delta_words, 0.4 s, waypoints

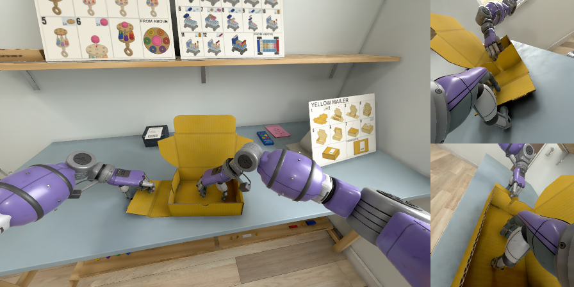R -10 462 321, 0 100 0, -98 0 22, 58, tips 14 8 124, 20 80 125, 4 81 125, -13 83 121. L -271 477 332, 21 98 4, -96 21 -19, 25, tips 16 -19 106, 16 -75 107, 6 -44 75, -10 -40 66. Base. Head -6 35. Camera 478, 0 58 82, 100 0 0

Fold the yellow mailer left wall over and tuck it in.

R right 1 down 12 near 2 tipnear 1 tipright 1 close 1t500504501i500504501m500501501r500500500 L right 14 up 22 away 2 tipaway 2 tipright 10 open 1t500500500i500500500m500500500r500500500 B500500500
